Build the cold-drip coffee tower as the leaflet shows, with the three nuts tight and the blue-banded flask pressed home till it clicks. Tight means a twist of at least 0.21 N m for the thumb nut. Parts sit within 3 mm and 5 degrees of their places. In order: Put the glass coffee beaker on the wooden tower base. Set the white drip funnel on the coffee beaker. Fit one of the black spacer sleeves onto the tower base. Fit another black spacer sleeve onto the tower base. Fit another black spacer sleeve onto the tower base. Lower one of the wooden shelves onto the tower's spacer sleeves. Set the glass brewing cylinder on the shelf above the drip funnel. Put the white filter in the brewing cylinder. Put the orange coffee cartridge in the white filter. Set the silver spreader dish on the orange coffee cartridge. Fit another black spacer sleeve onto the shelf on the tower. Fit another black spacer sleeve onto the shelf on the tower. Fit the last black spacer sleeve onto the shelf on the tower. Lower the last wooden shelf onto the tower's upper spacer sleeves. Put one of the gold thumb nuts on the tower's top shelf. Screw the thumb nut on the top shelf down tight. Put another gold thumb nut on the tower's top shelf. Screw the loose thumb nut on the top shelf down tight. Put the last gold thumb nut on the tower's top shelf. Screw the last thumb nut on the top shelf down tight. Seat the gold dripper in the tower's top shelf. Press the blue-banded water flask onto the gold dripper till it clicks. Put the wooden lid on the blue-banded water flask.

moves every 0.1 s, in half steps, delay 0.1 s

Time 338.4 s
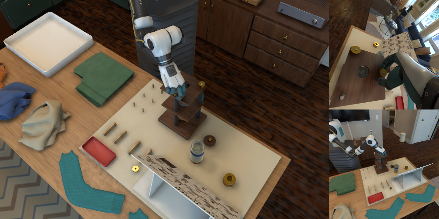C556 R504728426501600500548500412034t515522624i524571625m506571625r490540562l478539555e472728507

Rr500500502l501499503
Rr500500502
Rr500500502
Rl500500501
hold
R500500502500502500500t500504500i500496500m500495500l500501501
hold
Ri500496500m500495500
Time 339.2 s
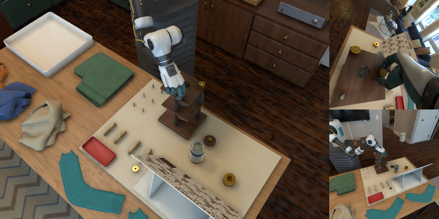C556 R504728426501600500547500412032t515523624i524570625m506570625r490540566l479538559e472728507

Rt500503500i500496500m500495499
Rt500503500i500496500m500495500
Ri500496500m500499500
R502500504500506500500t499500500i499500500
R500500506500532500500t501512497i499495498m500494497r500500499l500500499
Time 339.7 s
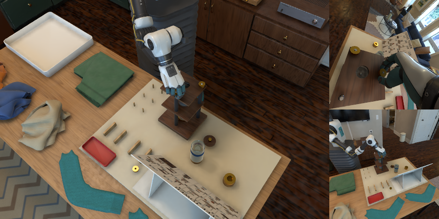C556 R504728426501600500547500412023t515527624i524564626m506565626r490540566l479539559e472728507

R500500504500556500500t502522493i498490497m499488495r500500497l500500497
R502502504500568502500t503520494
R502500504500566502500t505522493i498489497m499487495r500500497l501501497
R498500504500542502500t506524491i498488496m499485493r500500497l501501498
Rt507527490i498488496m500483493l501501498
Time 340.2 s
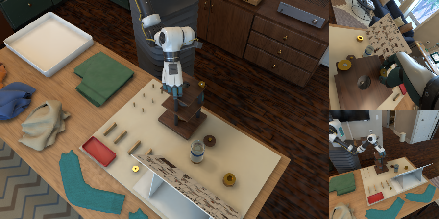C556 R505728426501600500499500400019t512530623i524562625m506565626r490540562l479540556e483728511

Rr500500497l500500498
R498500504l500500498
Rm499483492r500501497l500500498
hold
Rt508526489i497487495m498483492l500501498
Rr499501498
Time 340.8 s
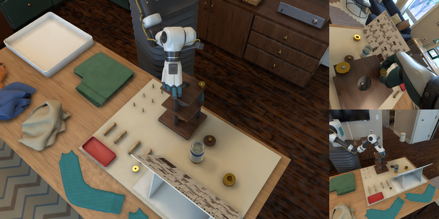C556 R504728426501600500497500400019t513530623i524562625m507565625r491541558l479540552e484727511

R498500504500506500500
R498500502500526500500
R498500502500540500500t509526490r500502499
R500498504500530500500
hold
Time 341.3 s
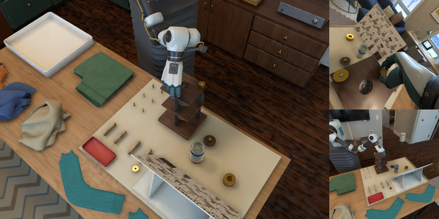C556 R505728426501600500479500402019t512530623i524562625m506565625r490542556l478541551e487726512

R498500504
R500500504500500500500
hold
Rt511527490
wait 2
R500500504500522500500
R500500504500540500500t512527490
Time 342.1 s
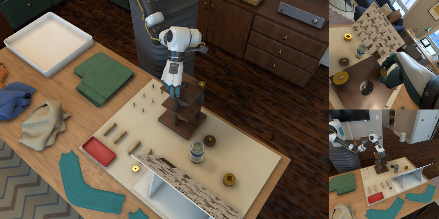C556 R505728426501600500477500403019t512530623i524562625m506565625r490543556l478541551e488726512

R500500504500532500500
hold
hold
Rt513528489
hold
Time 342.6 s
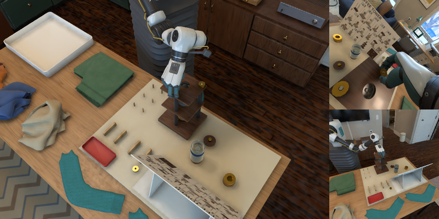C556 R505728426502600499460500409019t512530623i524562625m506565625r490543556l478541551e491724512

hold
Rt507514496i499493498m500492497
Rt499500500i500499500m500499500
Rt500498500i500502500m500502500
Rt500496500i499504500m500504500
R502500504t502495500i500506500m500505500r500499502l500499502
Rt503495501i499507500m500505500r500496503l501497503
Rt503497501m500502500r500499505l500498505
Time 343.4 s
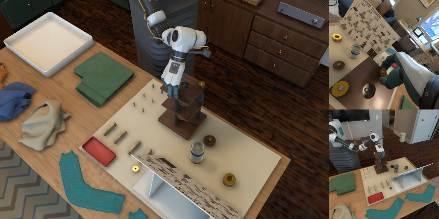C556 R504728426502600500459500409027t512526623i524567625m506569625r490543556l478541551e491724512

Ri500502500r500499503
Rr500501505
Ri500499500r500499505l501500502
hold
Rr500500502l501500502
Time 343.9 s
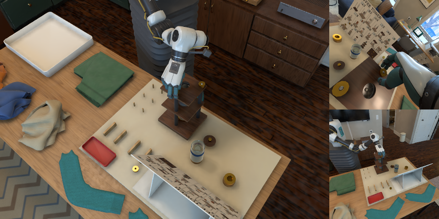C556 R505728426502600500459500409034t515522624i524571625m506571625r490541563l478539557e491724512

Rr500500501l500500502
R500486504
R502458504
R502434502
R502424502
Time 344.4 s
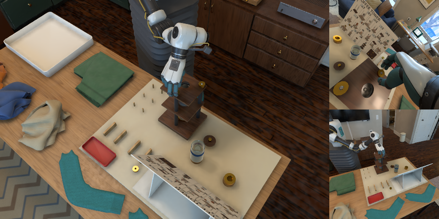C556 R505722426502600500459500409033t515522624i524571625m506571625r490540566l479539559e492722511

R496444498
R486474492502496502500
R470514486504490504500i500501500m500501500
R454546475504486506500
R442566471506482508500t500499500
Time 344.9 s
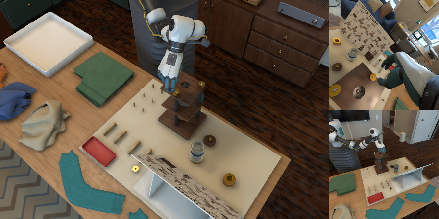C556 R500715423500600502463501407034t515522624i524571625m506571625r490540566l479539559e491716505

R434572471506480508500i500501500
R428572473504480508500t500498500i500501500m500501500
R424574475504480506500
R420574479504480506500i500501500m500501500
R416572481504480506500
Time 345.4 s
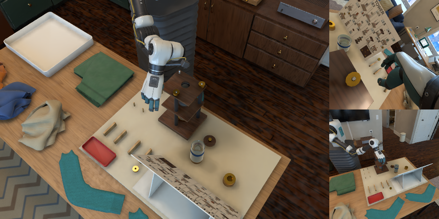C556 R481735415492599506481505402037t514521624i524572625m506573625r490540566l479539559e473724504

R414570485504482508500t501499500i500502500m500501500
R416568489504482506500i500501500
R416566491502482506500t500498500i500501500m500502500
R412562495502482506500i500501500m500501500
R410560499502482506500m500501500
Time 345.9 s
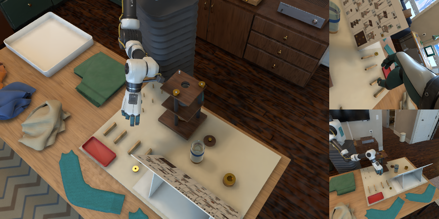C556 R458753411484598508498508400040t515520624i524574625m506574625r490540566l479539559e452729506

R408560503500484504500t500499500
R408560507500486504500
R406558509500486506500
R408552511498486506500
R408546513498486506500
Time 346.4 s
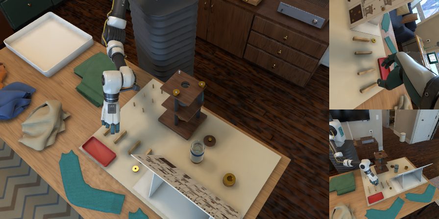C556 R433768412479597507511509401041t515518624i524575625m506575626r490540566l479539559e432729511

R404540515498488506500
R402532517496490506500
R396528518494490506500
R392524520494492508500
R402518521494494508500
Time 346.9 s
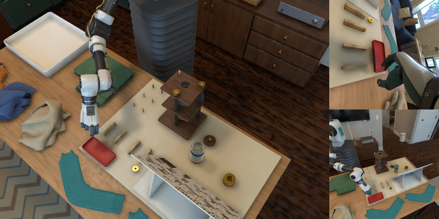C556 R406778416473596501521507403041t515518624i524575625m506575626r490540566l479539559e414725518

R416512517494494506500
R444506511494496504500
R474502506
hold
hold
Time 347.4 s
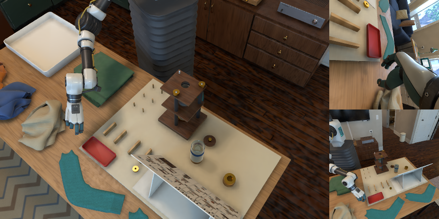C556 R390780418469595496524504403041t515518624i524575625m506575626r490540566l479539559e403719522

hold
hold
hold
R504502498
hold
R504502500
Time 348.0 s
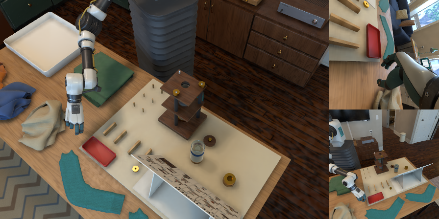C556 R390780418469595496524504403041t515518624i524575625m506575626r490540566l479539559e404719522

hold
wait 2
B504501500
B510504500
B518507501
B525509501
